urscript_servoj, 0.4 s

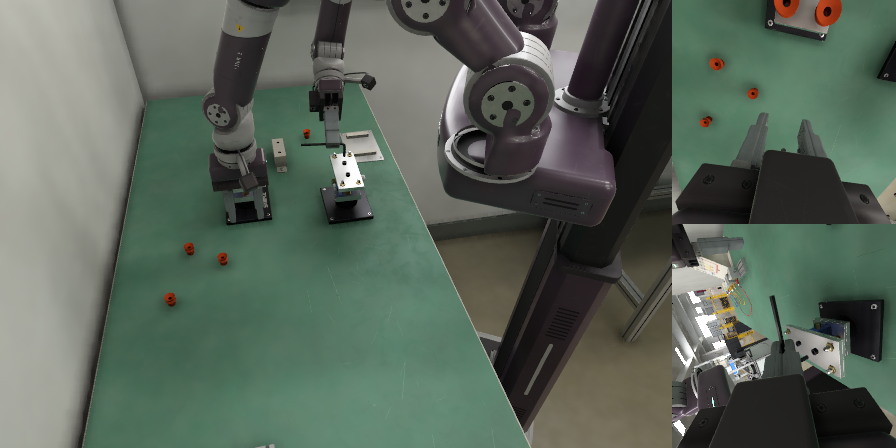R joints 1 64 8 97 -119 -65 100, 378 -17 974, -34 80 -50, 21 -45 -87, 4. L joints 4 45 18 95 0 22 -64, 465 219 947, 0 0 -100, -86 -51 0, 40. Torso joints 833. Base. Camera 74 808 1554, 25 -69 -68, -94 -34 -1
servoj([0.0158, 1.1117, 0.1331, 1.6969, -2.0803, -1.1396, 1.7507]) # right
rq_move(244) # right
servoj([0.0744, 0.7826, 0.3191, 1.6574, 0.0007, 0.3762, -1.1149]) # left
rq_move(147) # left
set_torso([0.833])
set_base([0.000, 0.000, 0.0000])

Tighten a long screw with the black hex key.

servoj([0.0125, 1.1233, 0.1340, 1.6894, -2.0816, -1.1343, 1.7633]) # right
rq_move(255) # right
set_base([0.000, 0.000, -0.0002])
